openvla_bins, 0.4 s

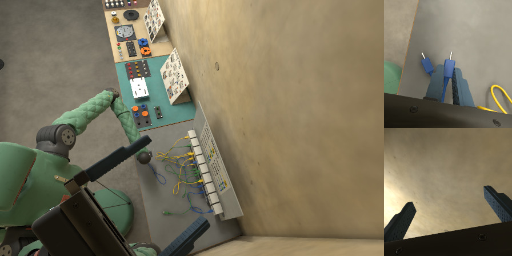R -26 69 247, 76 -54 36, 56 82 5, 110. L -369 195 1614, -23 -4 97, 95 -21 21, 15. Base. Camera 2463, 10 -45 -89

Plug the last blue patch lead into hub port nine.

128 128 128 128 128 128 255 131 129 119 128 128 128 0 128 128 128
